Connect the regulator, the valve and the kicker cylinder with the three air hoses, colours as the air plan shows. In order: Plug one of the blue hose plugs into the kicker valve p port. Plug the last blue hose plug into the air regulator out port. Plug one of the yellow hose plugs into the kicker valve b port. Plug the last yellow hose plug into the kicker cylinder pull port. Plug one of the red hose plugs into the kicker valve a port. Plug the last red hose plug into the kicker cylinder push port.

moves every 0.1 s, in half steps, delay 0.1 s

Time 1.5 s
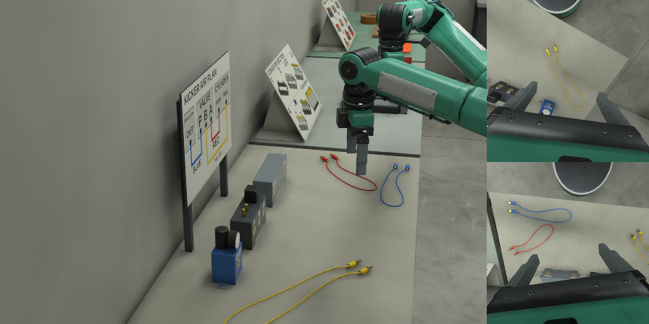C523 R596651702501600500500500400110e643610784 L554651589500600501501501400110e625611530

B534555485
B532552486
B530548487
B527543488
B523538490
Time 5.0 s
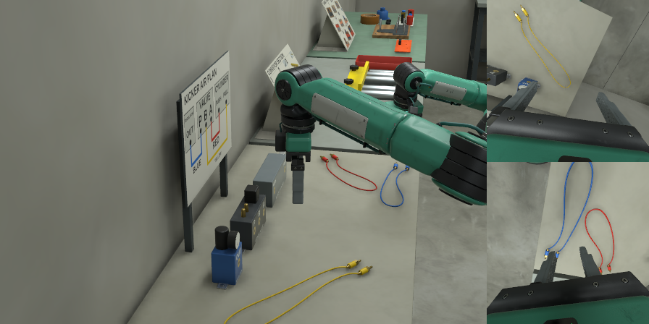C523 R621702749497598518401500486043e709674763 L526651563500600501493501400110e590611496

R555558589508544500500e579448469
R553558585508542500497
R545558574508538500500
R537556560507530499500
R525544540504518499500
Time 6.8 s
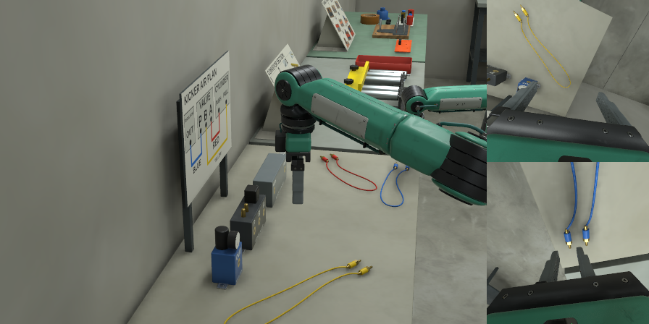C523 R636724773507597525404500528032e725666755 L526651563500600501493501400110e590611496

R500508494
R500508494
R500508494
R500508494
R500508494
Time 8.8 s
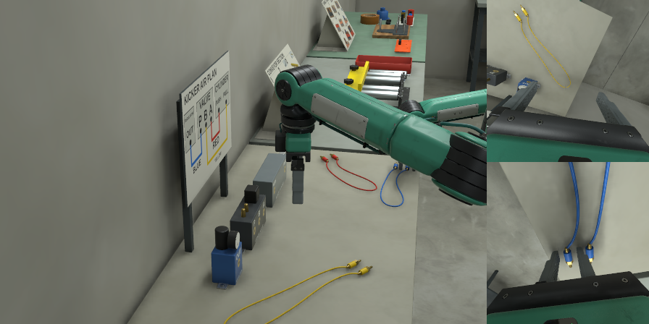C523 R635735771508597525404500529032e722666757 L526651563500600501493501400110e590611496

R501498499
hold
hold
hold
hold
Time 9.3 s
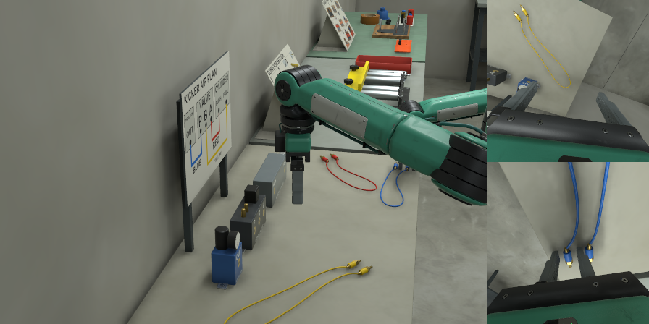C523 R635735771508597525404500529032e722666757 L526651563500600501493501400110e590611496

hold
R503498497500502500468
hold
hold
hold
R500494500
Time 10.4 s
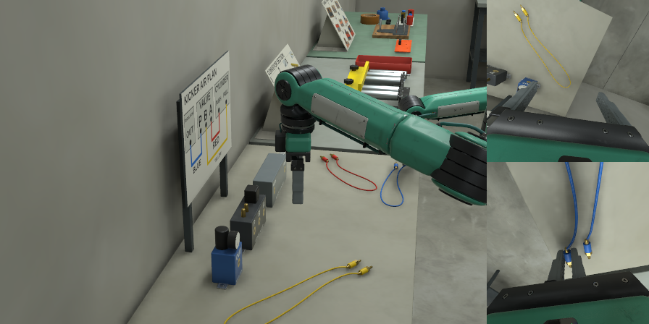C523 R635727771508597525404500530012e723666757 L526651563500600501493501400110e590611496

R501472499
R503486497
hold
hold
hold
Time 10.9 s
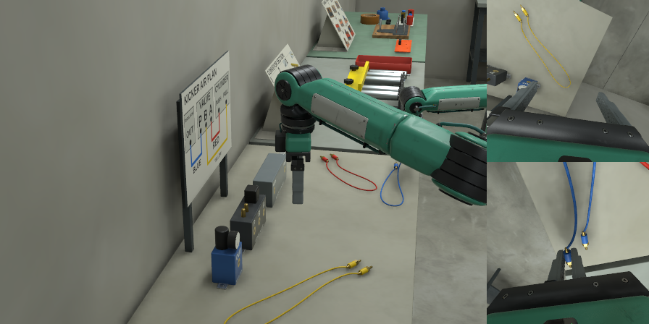C523 R635723771508597524404500530012e723666756 L526651563500600501493501400110e590611496

R486482497501494501500
R469464494501488501500
R448448490500482500500e449498528
R432434486500478500500e433496535
R419426479500474500500e418492539
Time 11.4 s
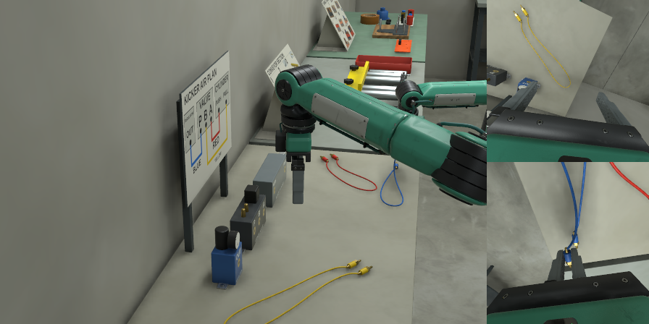C523 R626715770505597525402500519012e714665762 L526651563500600501493501400110e590612496

R412424469500470500500e405490538
R408428459500468500500e401484536
R407436449500466500500e392478531
R408448436500466500500
R410454426499468501500
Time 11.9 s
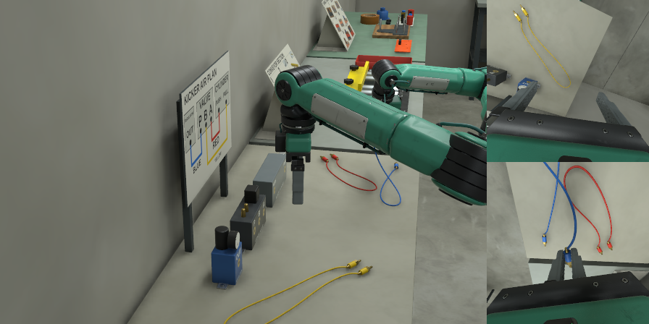C523 R598695757497597525401500486012e686660771 L526651563500600501493501400110e590611496

R413468418500468500500
R415476412500468500500
R418484406499470501500
R421490404499470501500
R424496401499470501500e391472481
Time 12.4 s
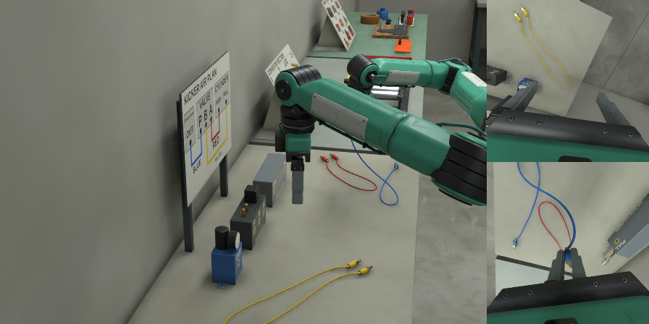C523 R574689733490597523410501457012e655654771 L526651563500600501493501400110e590611496

R425500399499470501500e394472476
R430506398501470501500e393482469
R432514398500470500500
R434520397499470501500
R438524395499468501500
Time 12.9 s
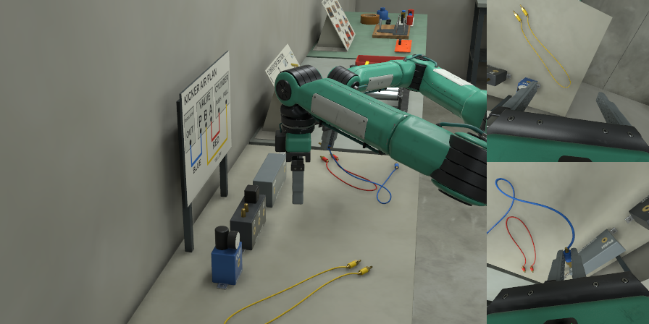C523 R555692707485597519424501435012e626649761 L526651563500600501493501400110e590611496

R442530397499468501500
R444534395499470501500e411502442
R447540395500470500500
R448542397500470500500
R449546398499472501500
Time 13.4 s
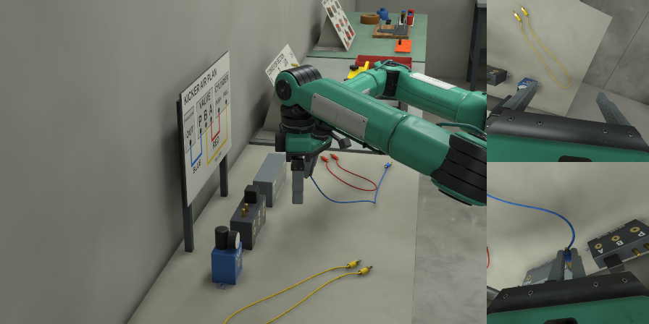C523 R538703675480597513449501414012e602651744 L526651562500600501493501400110e590611496

R449548401499472501500
R451548405499472501500
R451550411499474501500
R451552428500478503500
R456552448500482503500
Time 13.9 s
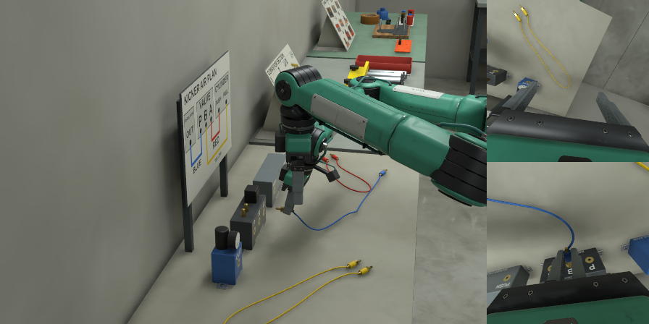C523 R525716651478597508470501405012e585658724 L526651562500600501493501400110e590611496

R465542476499490501500
R477532500
R489516508
hold
hold
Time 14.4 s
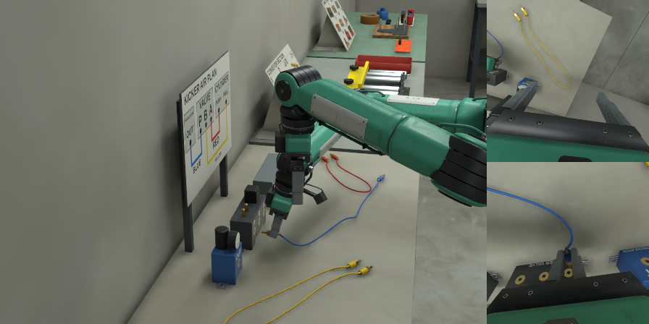C523 R518725646477597506476500403012e583662720 L526651562500600501493501400110e590611496

hold
hold
hold
R503498503
R504498504
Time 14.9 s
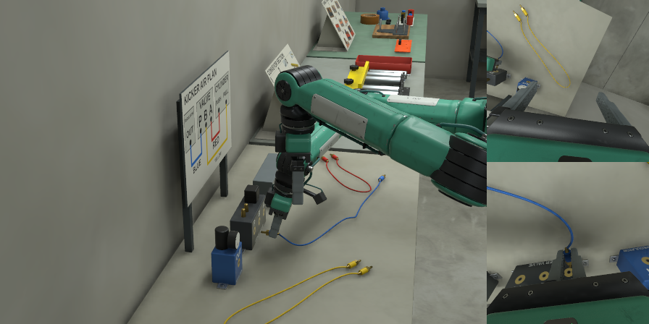C523 R518725646477597506476500403012e583662720 L526651562500600501493501400110e590611496

R503498503
hold
hold
hold
hold
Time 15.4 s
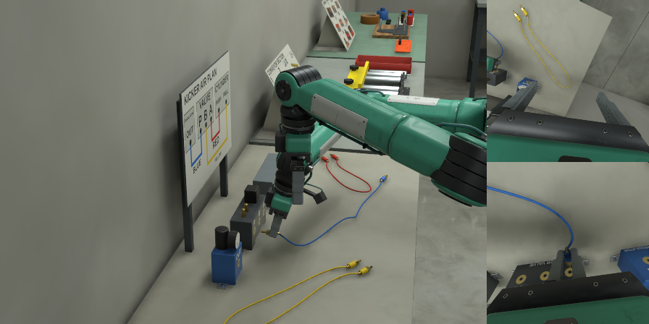C523 R518725647477597506476500403012e583662720 L526651562500600501493501400110e590611496

hold
R500498503
R496498504
R494498506
R494500506
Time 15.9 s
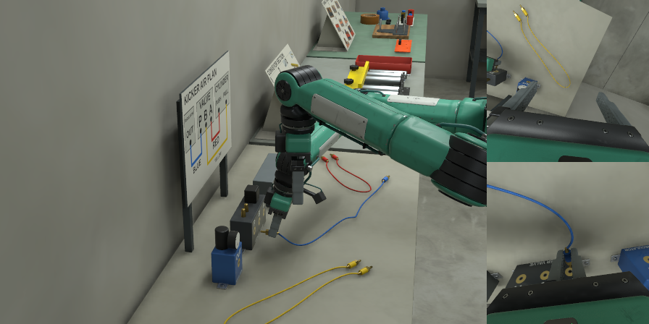C523 R517725647477597506476500403012e583662720 L526651562500600501493501400110e590611496

R493500507
R493498507
R493498507
R493498504
R492498503
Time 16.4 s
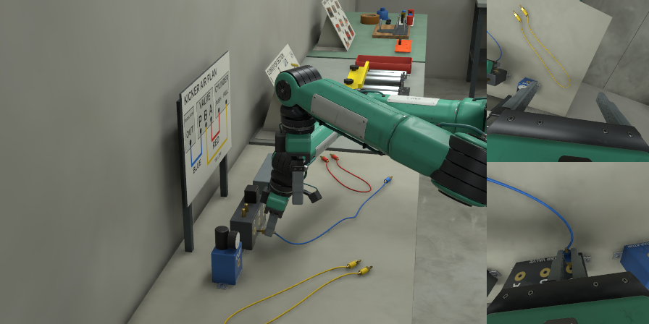C523 R514726649477597506476500403012e583662720 L526651562500600501493501400110e590611496

R492498503
R492498503
R490498504
R490498504
R489498506
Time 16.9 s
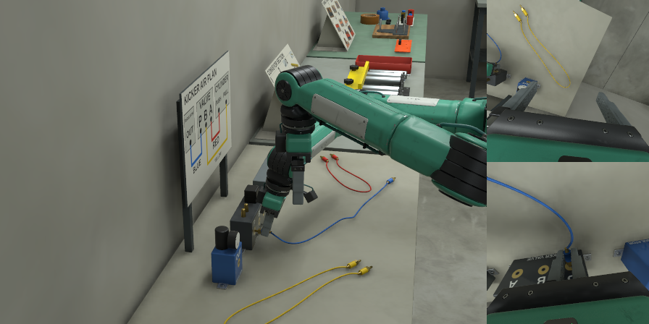C523 R512726649477597505476500403012e582662719 L526651562500600501493501400110e590611496

R486498506
R486498506
R483498506
R479498507
R477498508
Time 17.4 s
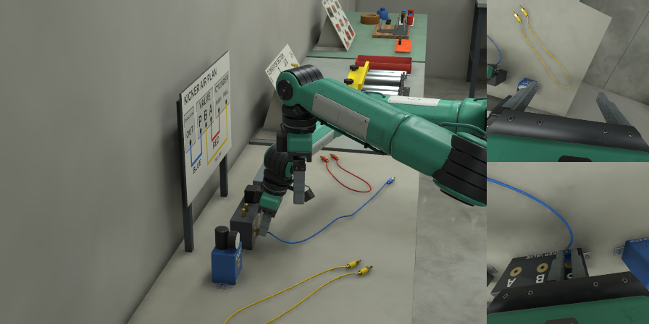C523 R510726650479598506476500403012e582663717 L526651562500600501493501400110e590611496

R484498507501500504500
hold
hold
hold
R486498506
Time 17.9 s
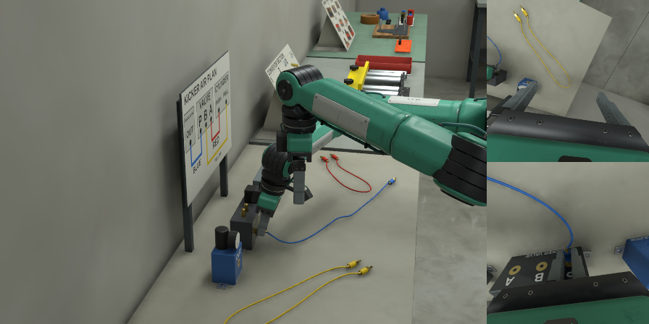C523 R510726650479598506476501403012e582663717 L526651562500600501493501400110e590611496

R493498504
R501498501
R507498501
R510496499
R510496499
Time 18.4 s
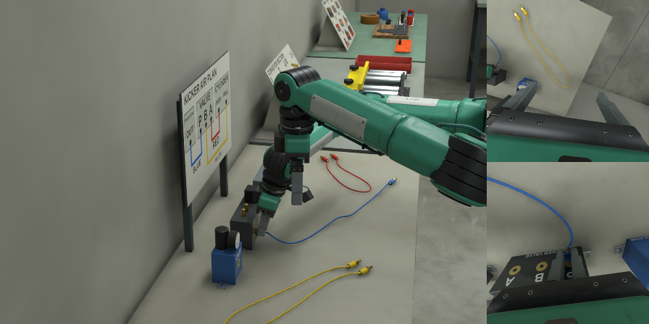C523 R510726650477597506476500403012e582662719 L525651562500600501493501400110e590611496

hold
hold
hold
hold
hold
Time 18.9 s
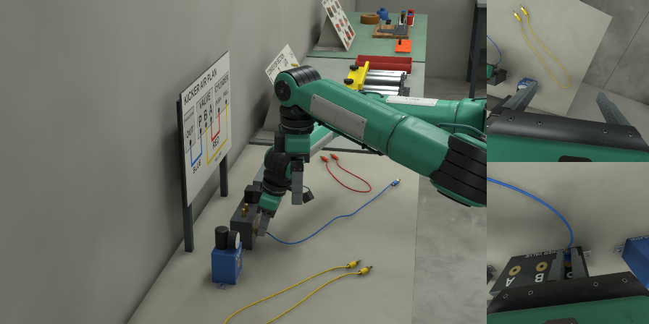C523 R510726650476597506476500403012e582662719 L526651562500600501493501400110e590611496

hold
hold
hold
hold
hold
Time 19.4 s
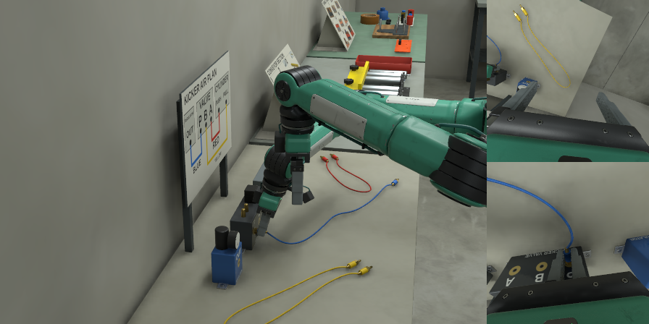C523 R510726650476597506476500403012e582662719 L526651562500600501493501400110e590611496

hold
hold
hold
hold
R504496501500500500500
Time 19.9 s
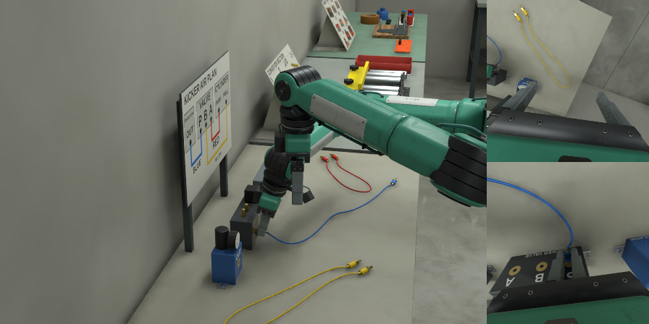C523 R510726650476597506476500403012e582662719 L526651562500600501493501400110e590611496

hold
hold
hold
hold
R501498501
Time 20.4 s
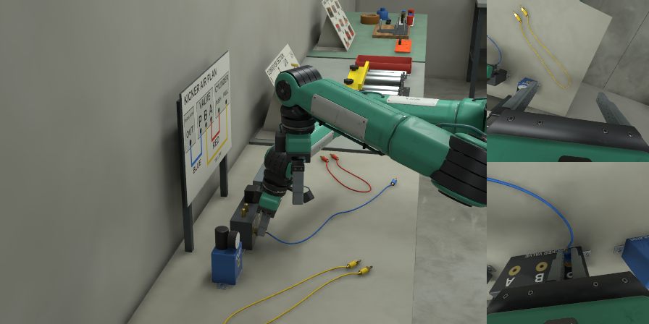C523 R510726650476597506476500403012e582662719 L526651562500600501493501400110e590611496

hold
hold
hold
R501498501500500500514
hold
hold
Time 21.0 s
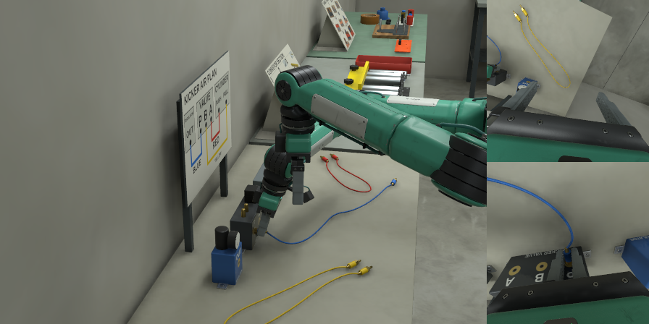C523 R510726650476597506476500403026e582662719 L526651562500600501493501400110e590611496

hold
R508490500
R518470499500502500500
R534454509500508500500
R558452536500520500500
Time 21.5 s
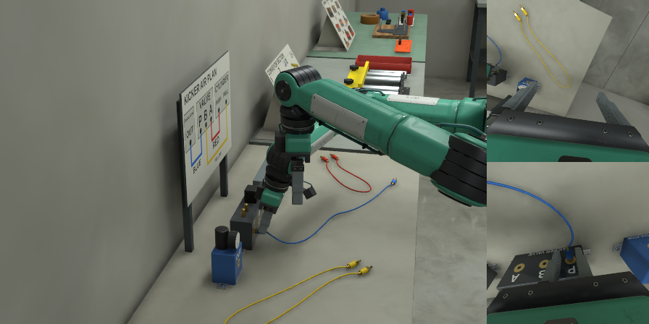C523 R515719652476597507472500404026e583660721 L526651562500600501493501400110e590611496

R578460561500532500500
R590478579500540500500
R596494591499546499503
R597498592499548499500
R599500591501548499500
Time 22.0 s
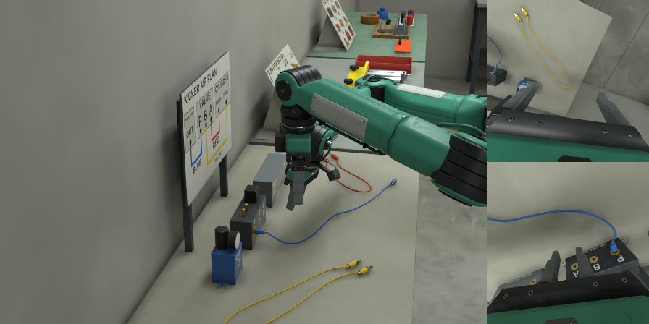C523 R540715675480597515436499423029e599657742 L526651563500600501493501400110e590611496

R600500589501548499500
R599500591501548499500
R599500591501548499500
R602500591499548499500e600500558
R602500591499548499500e607498554
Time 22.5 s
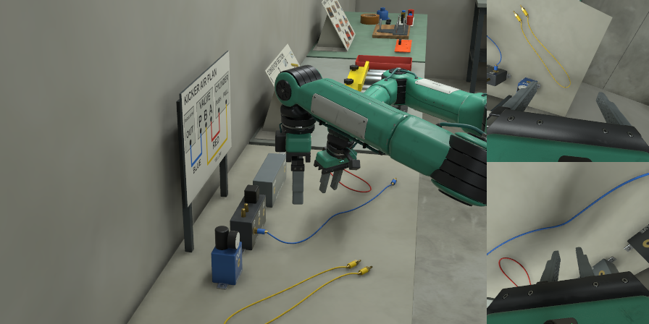C523 R564715697488597522410499455029e625658761 L526651563500600501493501400110e590611496

R600500589501546499500e612502547
R600502589501546499500e616504540
R600500589501548499500
R602500588501548499500
R602500588501548499503
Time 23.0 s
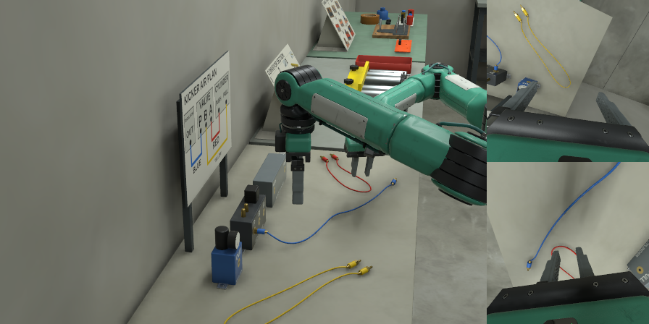C523 R591715722499597526400499499029e660658771 L526651563500600501493501400110e590611496

R600502587501548499500
R594508581500544500500
R582520571500538500500e608504486
R565530554501530499500e576504486
R539534534501520499500e540502492
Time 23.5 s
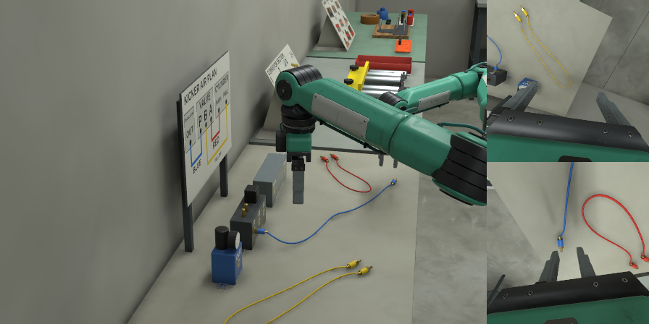C523 R616721744510597524408500539032e694658769 L526651563500600501493501400110e590612496

R518528516501510499500e514498497
R507514504e501498501
Re500502500
R503496497
hold
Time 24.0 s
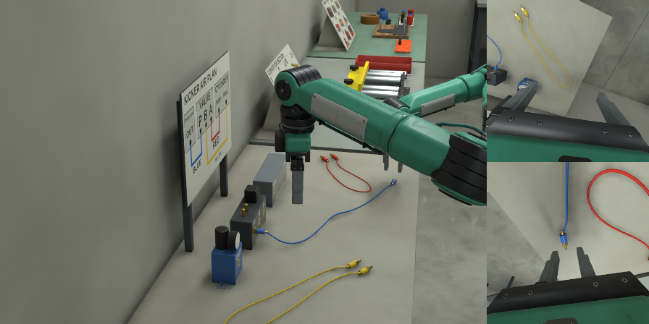C523 R617724745511596524409500541032e696658768 L526651563500600501493501400110e590611496

R501506496
R503528489499502501500
R503544483499504501500
R504546487
R501536493
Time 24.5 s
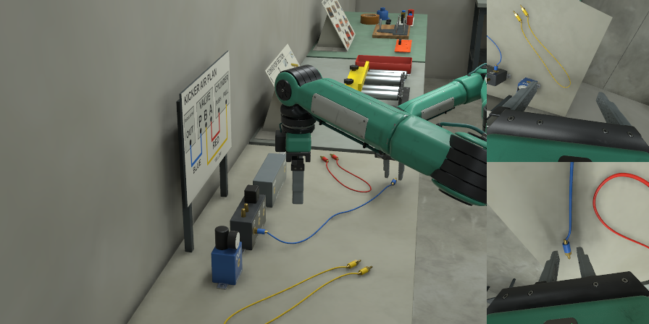C523 R618732743511597523409500543032e694658769 L526651563500600501493501400110e590611496

R501518496
hold
R501498499500500500467
hold
hold
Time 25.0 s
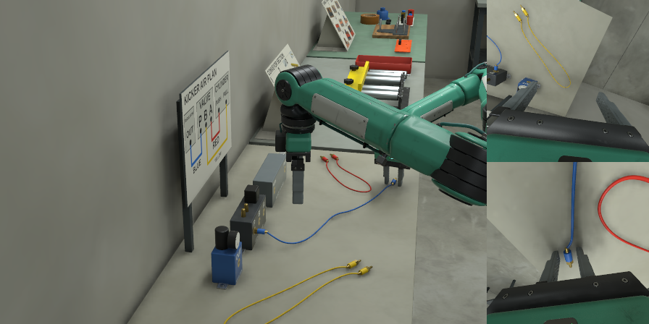C523 R617735743511597523409500543013e692658769 L526651563500600501493501400110e590611496

hold
R504496499
R504478499
R501456499
R500448497
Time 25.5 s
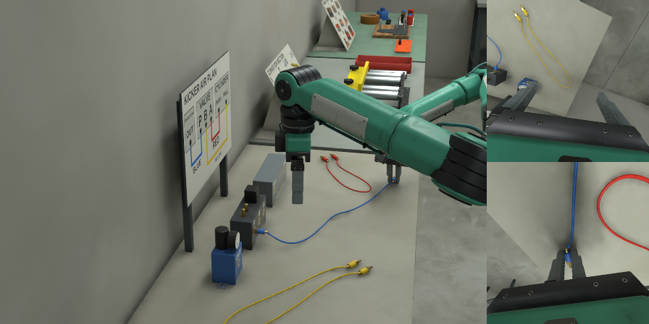C523 R618730743511597523409500542012e694657769 L526651563500600501493501400110e590611496

R501450499
R501468499
R503488497
Re497508503
hold
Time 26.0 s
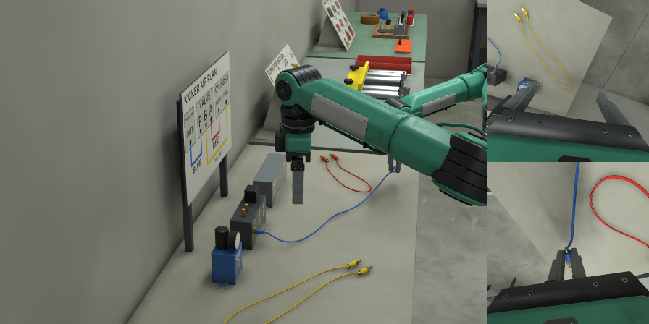C523 R618723743511597523409500542012e695658769 L526651563500600501493501400110e590612496

hold
hold
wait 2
R501498496
hold
hold
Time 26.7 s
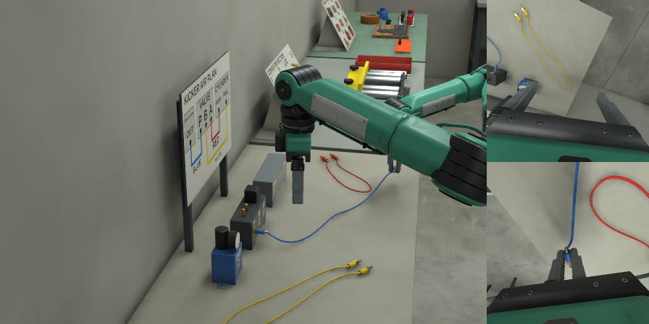C523 R618723742511597523409500543012e695658769 L526651563500600501493501400110e590612496

R493486484501496501500
R480472469501490501500
R462470448500482500500
R446476429499474499500
R435484415500468500500
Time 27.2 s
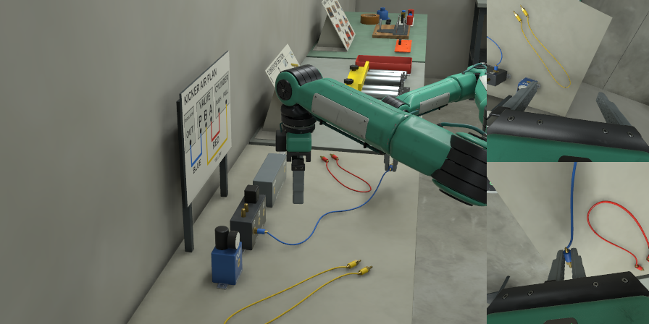C523 R609718732507597525405500530012e681659771 L526651563500600501493501400110e590612496

R430490406500466500500e359498505
R425494402500464500500e350496494
R427498401499464501500e352496481
R427500401499464501500e357498470
R425496402499464501500e363496459
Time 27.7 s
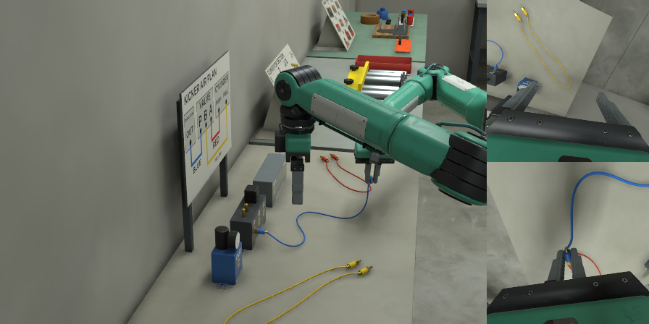C523 R589717705499597526400500496012e642658768 L526651563500600501493501400110e590611496

R428496402499464501500e371498450
R428498402499464501500e381500443
R428498402500464500500e386498433
R428498402500464500500
R428498402499464501500
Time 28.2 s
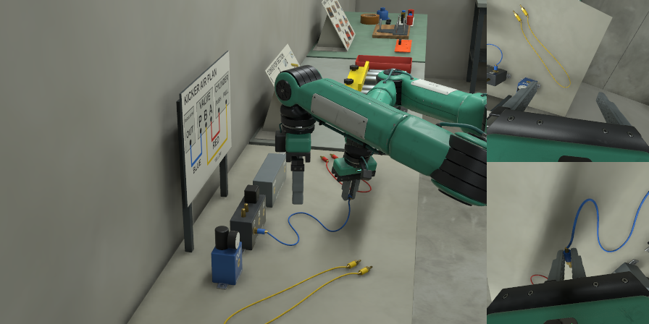C523 R566717675490597523409501459012e609657750 L526651563500600501493501400110e590611496

R428498402499464501500
R428496402499464501500
R427496404499464501500
R427498404499464501500
R428498402499464501500
